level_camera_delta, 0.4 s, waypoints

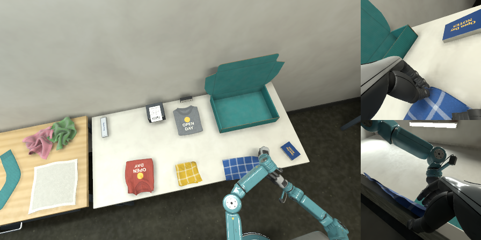R 463 1352 255, -73 33 61, -25 -94 21, 48, tips 15 15 125, 21 79 125, 4 78 126. L 448 1322 353, 0 100 0, -24 0 -97, 0, tips 15 -38 125, 22 -51 126, 4 -50 124. Base. Camera 1344, -5 90 42, 100 5 0

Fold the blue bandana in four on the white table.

R500490501500500500501t500499500i500500500m500500500 L500500500500500500501t501490497i499508497m500501500 B500500500
